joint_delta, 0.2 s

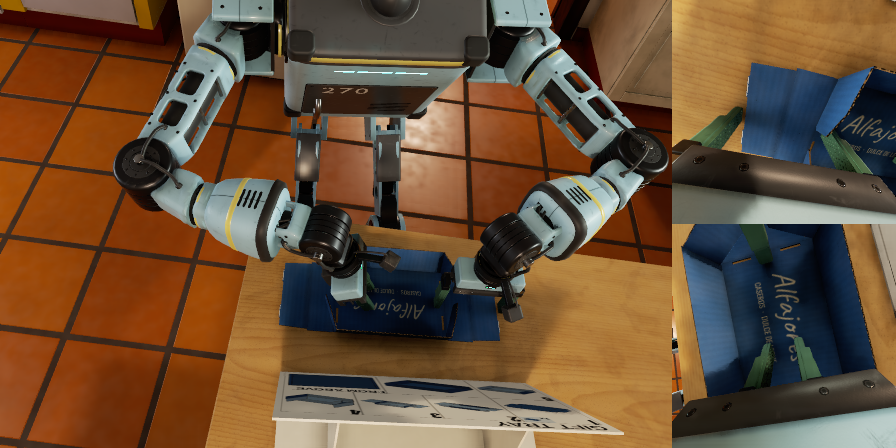R joints 106 30 -80 103 83 -70 -14, 505 -26 17, 4 43 -90, 100 -10 0, 30. L joints 111 37 -83 100 82 -91 57, 524 164 13, 0 -2 -100, -9 -100 2, 110. Torso joints 332. Base. Camera 982 -192 942, -56 11 -82, 6 99 9

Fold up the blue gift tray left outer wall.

R493496492493493504497501 L499495501496501503501500 B500500500
